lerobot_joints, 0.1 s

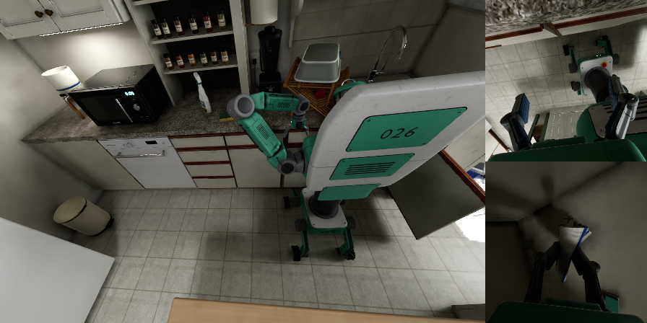R joints 47 47 56 55 -13 28 63, 446 -629 203, 55 -34 -76, -65 41 -65, 17. L joints 166 37 54 137 -36 -70 70, 243 189 860, 0 0 -100, 0 -100 0, 116. Torso joints 27. Base. Camera -571 429 1581, 66 9 -75, 0 -99 -12
{"right_j1.pos": 46.9, "right_j2.pos": 47.3, "right_j3.pos": 55.9, "right_j4.pos": 55.0, "right_j5.pos": -12.7, "right_j6.pos": 27.5, "right_j7.pos": 63.3, "right_grip.pos": 15, "left_j1.pos": 165.6, "left_j2.pos": 37.4, "left_j3.pos": 54.3, "left_j4.pos": 137.5, "left_j5.pos": -35.5, "left_j6.pos": -70.0, "left_j7.pos": 70.1, "left_grip.pos": 100, "t1.pos": 27.3, "forward.pos": 0.0, "left.pos": 0.0, "turn_left.pos": 0.0}

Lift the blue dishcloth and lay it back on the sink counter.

{"right_j1.pos": 45.2, "right_j2.pos": 47.7, "right_j3.pos": 57.7, "right_j4.pos": 52.9, "right_j5.pos": -18.7, "right_j6.pos": 26.2, "right_j7.pos": 66.5, "right_grip.pos": 15, "left_j1.pos": 165.6, "left_j2.pos": 37.4, "left_j3.pos": 54.3, "left_j4.pos": 137.5, "left_j5.pos": -35.5, "left_j6.pos": -70.0, "left_j7.pos": 70.2, "left_grip.pos": 100, "t1.pos": 27.3, "forward.pos": 0.0, "left.pos": 0.0, "turn_left.pos": 0.0}
